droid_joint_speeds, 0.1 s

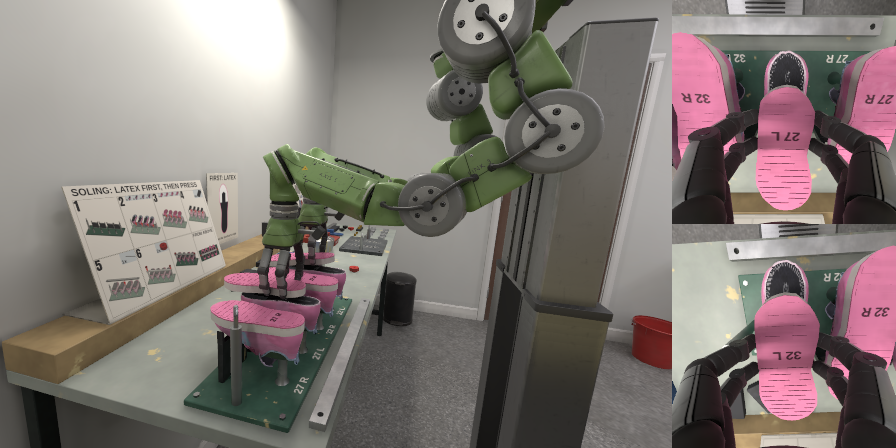R joints -15 -31 72 66 51 -136 -22, 423 -105 966, -1 0 -100, 3 100 0, 59, tips 19 -35 147, 18 41 147, -18 42 147, -18 -37 147. L joints -15 -33 74 64 49 -133 -27, 417 108 959, 0 0 -100, 2 100 0, 54, tips 18 37 146, 18 -33 146, -18 -36 146, -18 36 146. Torso joints 826. Base. Camera 159 704 1219, 23 -95 -18, -97 -25 5

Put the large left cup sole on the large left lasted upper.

[0.00, -0.01, 0.01, 0.00, -0.01, 0.01, 0.00, 0.65, 0.000, 0.000, 0.000, 0.000, 0.000, 0.000, 0.000, 0.000, 0.000, 0.000, 0.000, 0.000, 0.00, -0.01, 0.00, 0.01, 0.00, 0.00, 0.00, 0.69, 0.000, 0.000, 0.000, 0.000, 0.000, 0.000, 0.000, 0.000, 0.000, 0.000, 0.000, 0.000, 0.000, 0.000, 0.000, 0.00]
